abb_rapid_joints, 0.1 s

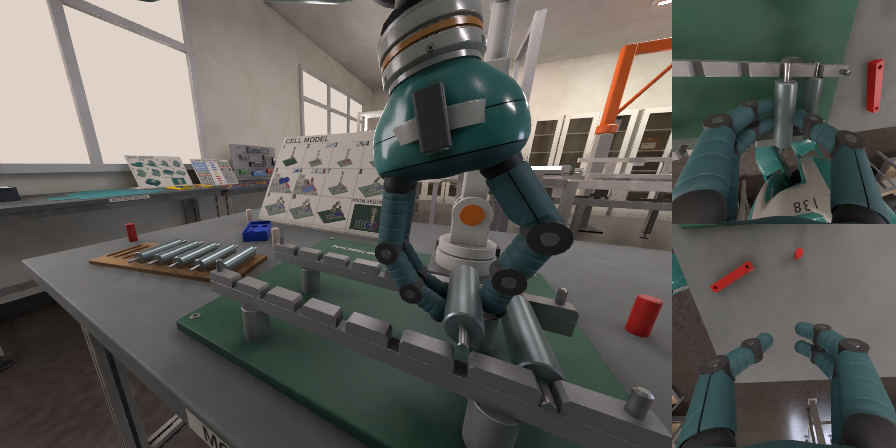R joints 94 130 -56 132 120 -89 60, 301 -402 192, 0 0 -100, 86 -51 0, 24, tips 0 -21 145, 12 20 146, -12 19 146. L joints 121 33 -82 111 -80 68 -18, 334 -100 72, -12 -21 -97, -50 -83 24, 16, tips 0 17 144, 12 -16 146, -12 -16 146. Torso joints 399. Base. Head -2 15. Camera 191 -3 163, 97 -3 -26, -3 -100 0
T_ROB_R: MoveAbsJ [94.1,129.9,-56.2,131.6,119.6,-88.7,60.3], vmax, fine, tool0;
T_ROB_R: g_MoveTo 23.7;
T_ROB_R: Set_thumb [0.0,-21.1,144.9];
T_ROB_R: Set_index [11.5,20.2,146.5];
T_ROB_R: Set_middle [-11.5,19.3,146.3];
T_ROB_L: MoveAbsJ [120.6,33.1,-82.1,111.3,-79.8,67.9,-18.4], vmax, fine, tool0;
T_ROB_L: g_MoveTo 16.0;
T_ROB_L: Set_thumb [0.0,17.1,144.4];
T_ROB_L: Set_index [11.5,-16.1,145.9];
T_ROB_L: Set_middle [-11.5,-16.1,146.0];
Set_torso [399.2];
Set_base [0.0,0.0,0.0];
Set_head [-1.8,14.9];

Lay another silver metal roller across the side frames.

T_ROB_R: g_MoveTo 24.0;
T_ROB_R: Set_thumb [0.0,-21.2,144.8];
T_ROB_R: Set_index [11.5,20.3,146.4];
T_ROB_R: Set_middle [-11.5,20.4,146.4];
T_ROB_L: MoveAbsJ [120.1,32.8,-82.6,111.2,-80.6,67.5,-18.3], vmax, fine, tool0;
T_ROB_L: g_MoveTo 1.0;
T_ROB_L: Set_thumb [0.0,1.0,137.5];
T_ROB_L: Set_index [11.5,-2.2,140.9];
T_ROB_L: Set_middle [-11.5,-3.0,141.0];
